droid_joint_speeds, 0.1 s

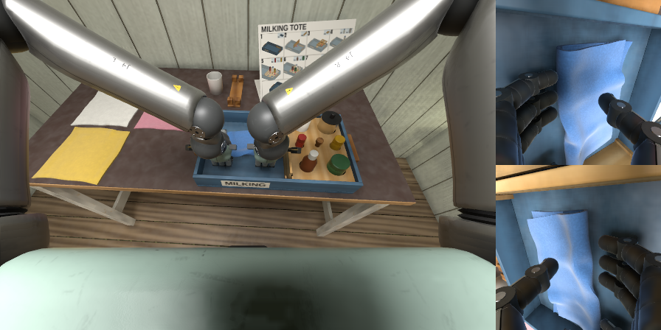R joints 117 8 -124 126 -66 -24 28, 494 -59 869, 54 -3 -84, -84 4 -54, 43, tips 0 -31 145, 23 29 147, 0 30 147, -23 29 147. L joints 115 17 -125 128 -62 -29 14, 503 83 861, 54 -3 -84, 84 -4 54, 43, tips 0 31 145, 23 -30 147, 0 -30 147, -23 -30 147. Torso joints 655. Base. Head 0 58. Camera 124 0 1367, 53 0 -85, 0 -100 0

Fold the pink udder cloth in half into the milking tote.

[0.02, -0.01, 0.02, 0.05, -0.03, 0.01, 0.06, 0.64, 0.000, 0.000, 0.000, 0.000, 0.000, 0.000, 0.000, 0.000, 0.000, 0.000, 0.000, 0.000, 0.02, -0.02, 0.02, 0.05, -0.04, 0.01, 0.08, 0.64, 0.000, 0.000, 0.000, 0.000, 0.000, 0.000, 0.000, 0.000, 0.000, 0.000, 0.000, 0.000, 0.000, 0.000, 0.000, 0.00, 0.00, 0.00]
